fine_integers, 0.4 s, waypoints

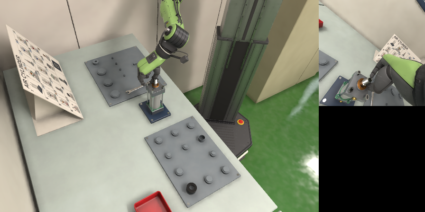R 370 -436 159, -9 -6 -99, 50 -87 1, 8, tips 15 30 124, 15 63 126, 6 43 74, -10 41 66. Base. Camera 1085 -334 881, -64 -5 -77, -11 99 3
37031,-43612,15913,29970,7954,-1593,799,1464,3026,12394,1521,6327,12551,599,4322,7395,-997,4066,6554,0,0,0

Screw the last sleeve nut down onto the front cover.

37097,-43549,16010,26664,13488,-3353,837,1468,2963,12469,1514,6304,12545,572,4327,7404,-999,4075,6477,0,0,-3
